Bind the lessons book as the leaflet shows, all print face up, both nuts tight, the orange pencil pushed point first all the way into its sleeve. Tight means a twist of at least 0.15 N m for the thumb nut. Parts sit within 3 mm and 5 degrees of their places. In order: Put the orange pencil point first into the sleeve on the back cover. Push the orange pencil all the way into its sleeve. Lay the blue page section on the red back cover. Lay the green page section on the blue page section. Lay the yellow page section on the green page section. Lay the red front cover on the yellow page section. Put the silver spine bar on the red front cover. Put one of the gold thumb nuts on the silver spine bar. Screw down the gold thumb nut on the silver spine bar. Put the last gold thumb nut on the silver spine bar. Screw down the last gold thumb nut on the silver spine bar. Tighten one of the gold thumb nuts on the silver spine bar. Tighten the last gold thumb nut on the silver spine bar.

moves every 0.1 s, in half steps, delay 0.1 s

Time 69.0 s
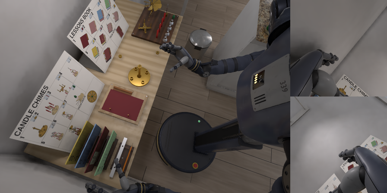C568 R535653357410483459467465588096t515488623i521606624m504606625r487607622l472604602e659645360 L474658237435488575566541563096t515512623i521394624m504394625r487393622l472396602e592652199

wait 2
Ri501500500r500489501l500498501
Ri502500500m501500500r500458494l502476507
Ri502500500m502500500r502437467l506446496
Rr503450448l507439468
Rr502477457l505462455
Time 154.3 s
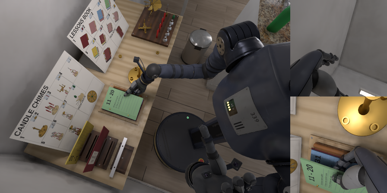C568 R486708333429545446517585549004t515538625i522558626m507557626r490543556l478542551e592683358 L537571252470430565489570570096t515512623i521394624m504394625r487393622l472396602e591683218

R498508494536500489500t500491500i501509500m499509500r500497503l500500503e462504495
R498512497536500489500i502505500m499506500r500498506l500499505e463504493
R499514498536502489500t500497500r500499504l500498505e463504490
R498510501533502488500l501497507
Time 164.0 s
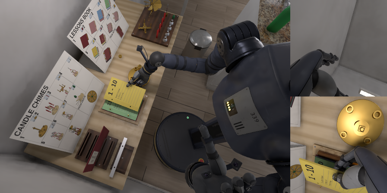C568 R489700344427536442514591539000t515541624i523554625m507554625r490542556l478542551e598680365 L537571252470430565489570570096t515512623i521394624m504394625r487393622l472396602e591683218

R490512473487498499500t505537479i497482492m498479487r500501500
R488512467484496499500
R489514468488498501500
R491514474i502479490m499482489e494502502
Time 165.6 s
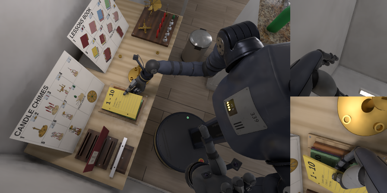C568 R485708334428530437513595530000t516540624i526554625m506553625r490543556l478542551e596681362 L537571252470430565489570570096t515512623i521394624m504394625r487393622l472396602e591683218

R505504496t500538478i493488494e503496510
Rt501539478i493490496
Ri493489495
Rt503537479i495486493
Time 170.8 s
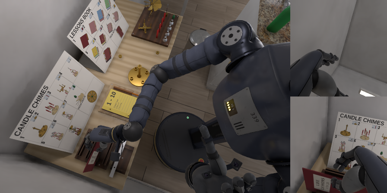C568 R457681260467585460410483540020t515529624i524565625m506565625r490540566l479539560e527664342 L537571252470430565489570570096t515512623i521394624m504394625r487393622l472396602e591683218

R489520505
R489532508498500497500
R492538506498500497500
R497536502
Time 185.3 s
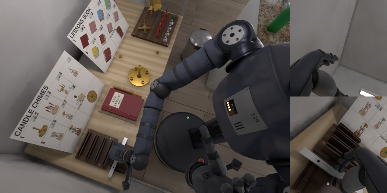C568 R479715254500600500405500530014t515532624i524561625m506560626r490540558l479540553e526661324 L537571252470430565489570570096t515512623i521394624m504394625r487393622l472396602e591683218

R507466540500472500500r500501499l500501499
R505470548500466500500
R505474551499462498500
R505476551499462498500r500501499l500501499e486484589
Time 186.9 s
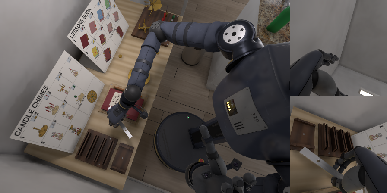C568 R478705297500600500429500429014t515532624i524561625m506560626r490543556l478542551e525640387 L537571252470430565489570570096t515512623i521394624m504394625r487393622l472396602e591683218

R494504554500462500500t499508498e507456537
R494506554500462500500
R497512554500462500500
R502518553502464499500
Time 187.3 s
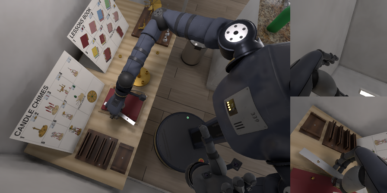C568 R477707309500600500451500413014t514531624i524561625m506560626r490543556l478542551e527631394 L537571252470430565489570570096t515512623i521394624m504394625r487393622l472396602e591683218

R507518547500468500500
R510518535499474498500
R508512519499486498500
hold
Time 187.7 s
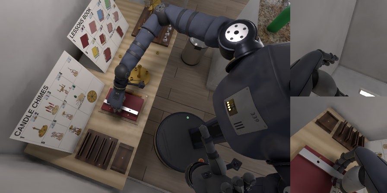C568 R479710316500600500468500405014t514531624i524561625m506560626r490543556l478542551e529629397 L537571252470430565489570570096t515512623i521394624m504394625r487393622l472396602e591683218

hold
hold
R497500492501498502500
R494502485
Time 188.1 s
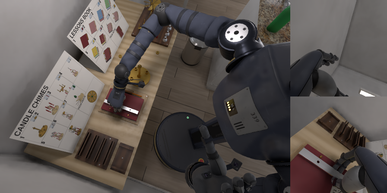C568 R479710316500600500468500405014t514531624i524561625m506560626r490543556l478542551e528630396 L537571252470430565489570570096t515512623i521394624m504394625r487393622l472396602e591683218

R491502474501498502500
R489504471502498503500
R492506479
R497508490
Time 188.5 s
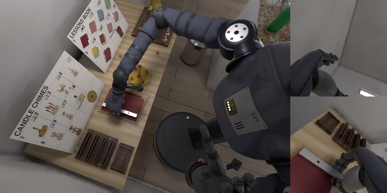C568 R477711311498600501470500405014t514531624i524561625m506560626r490543556l478542551e526632393 L537571252470430565489570570096t515512623i521394624m504394625r487393622l472396602e591683218

R501506494498496501500
R500506497
hold
R500502500500502500500
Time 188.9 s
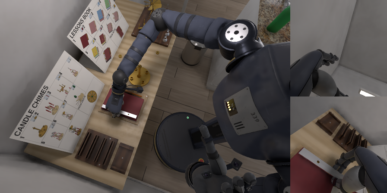C568 R476713310498600500471500404014t514531624i524561625m506560626r490543556l478542551e525632392 L537571252470430565489570570096t515512623i521394624m504394625r487393622l472396602e591683218

R501502502500504500500
R502504503500506500500t501508498m500494497
R503504500500502500500
R502504499502498499500
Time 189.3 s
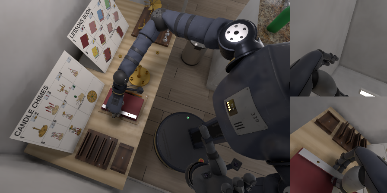C568 R477713310497600500469499405014t514531624i524561625m506560625r490543556l478542551e526633392 L537571252470430565489570570096t515512623i521394624m504394625r487393622l472396602e591683218

hold
hold
R500502500
R498502501
R499502498
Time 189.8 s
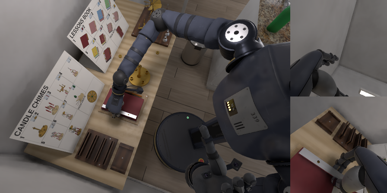C568 R476713310498600501470500405014t514531624i524561625m506560625r490543556l478542551e525633392 L537571252470430565489570570096t515512623i521394624m504394625r487393622l472396602e591683218

hold
R503500498
hold
R504500502
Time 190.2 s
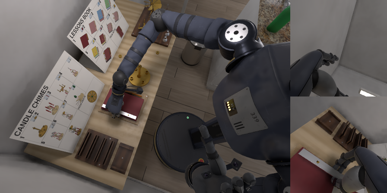C568 R477714310498600501470500405014t514531624i524561625m506560625r490543556l478542551e525633391 L537571252470430565489570570096t515512623i521394624m504394625r487393622l472396602e591683218

R502500503
R501502502
R500502500
hold
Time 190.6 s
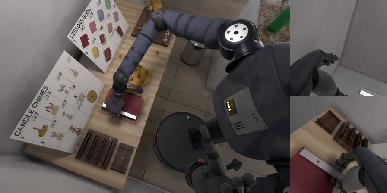C568 R477714310498600501470500405014t514531624i524561625m506560625r490543556l478542551e525633392 L537571252470430565489570570096t515512623i521394624m504394625r487393622l472396602e591683218

hold
R499500498497496492500
R498500497495494486500
R498502497496492491500
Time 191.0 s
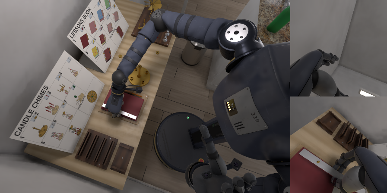C568 R476714310503600499472500404014t514531624i524561625m506560625r490543556l478542551e525634390 L537571252470430565489570570096t515512623i521394624m504394625r487393622l472396602e591683218

R499502498499494496500
hold
R497500500500500500500
R498500501500504500500
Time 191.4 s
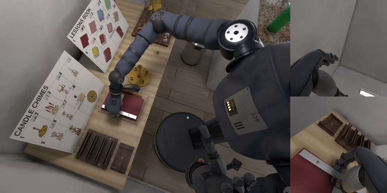C568 R476714310505600499474500403014t515531624i524561625m506559625r490543556l478542551e524634389 L537571252470430565489570570096t515512623i521394624m504394625r487393622l472396602e591683218

R500500500500508500500
hold
R503500500
R502500499500498500500
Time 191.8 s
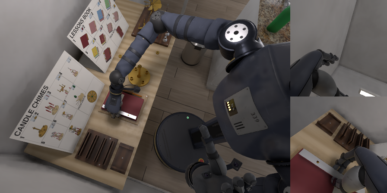C568 R476714310505600499471500404014t515531624i524561625m506559625r490543556l478542551e525634390 L537571252470430565489570570096t515512623i521394624m504394625r487393622l472396602e591683218

R499500498500496500500
hold
Ri499498500m500496499
hold
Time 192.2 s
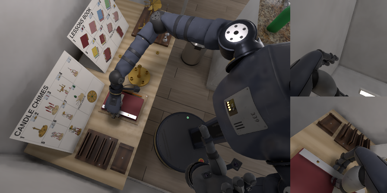C568 R476714309505600499473500404014t515531624i524561625m506559625r490543556l478542551e524634390 L537571252470430565489570570096t515512623i521394624m504394625r487393622l472396602e591683218

R500500500
hold
R500502500
R500504500t500507498i500498499m500497498
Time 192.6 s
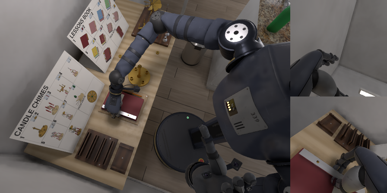C568 R476714309505600499473500404014t515531624i523561626m507560625r490543556l478542551e524634390 L537571252470430565489570570096t515512623i521394624m504394625r487393622l472396602e591683218

Rt500502500i500499500m500499500
Rt500499500i500501500m500501500
R500500500t500498500i500502500m500502500
R500494500t500497500i500504500m500504500
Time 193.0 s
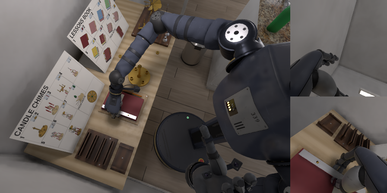C568 R476714309505600499473500404017t515530624i523562626m507561625r490543556l478542551e524634390 L537571252470430565489570570096t515512623i521394624m504394625r487393622l472396602e591683218

R501482502t500496500i500505500m500505500
R501470509500500503500m500505500r500500503l501498503
R502470540497500510500t500495500i500506500m500508500r500499504l501497504e522470541
R500476579494502519500m500506500r500498507l500499504
